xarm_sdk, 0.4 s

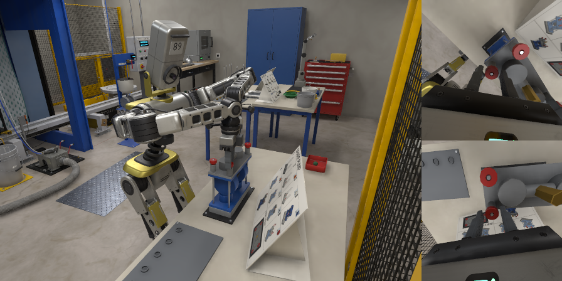R 455 -102 245, 0 0 -100, -27 96 0, 37. L 363 89 245, 0 0 -100, 69 -72 0, 37. Base. Camera 877 -859 696, -51 77 -39, 83 55 -1
right.set_servo_cartesian([454.6, -101.5, 245.1, 179.9, 0.2, -164.6])
right.set_gripper_position(283)
left.set_servo_cartesian([363.4, 89.2, 244.9, 179.8, 0.1, 43.7])
left.set_gripper_position(286)
base.move(0.0, 0.0, 0.0)

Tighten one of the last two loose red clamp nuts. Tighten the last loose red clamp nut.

right.set_servo_cartesian([454.6, -101.5, 244.1, 179.9, 0.2, -169.6])
right.set_gripper_position(152)
left.set_servo_cartesian([363.4, 89.2, 244.9, 179.8, 0.1, 38.7])
left.set_gripper_position(147)
